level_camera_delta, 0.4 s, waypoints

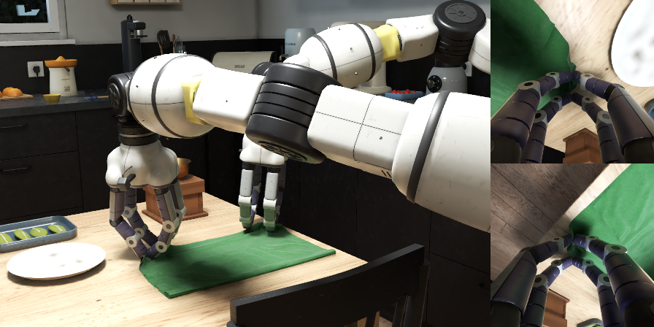R 25 452 1434, -10 100 2, -20 0 -98, 0, tips 30 -11 235, 29 13 235, -29 9 236, -29 -9 236. L -216 452 1282, 3 99 13, -97 0 23, 0, tips 30 10 235, 29 -12 235, -29 -10 236, -29 9 236. Camera 1232, 0 21 98, 100 2 0

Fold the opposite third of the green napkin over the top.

R506460483500476501500t500526487i500464481m500464480r500536480 L510460485500525499501t499477489i500534482m500536480r500464480
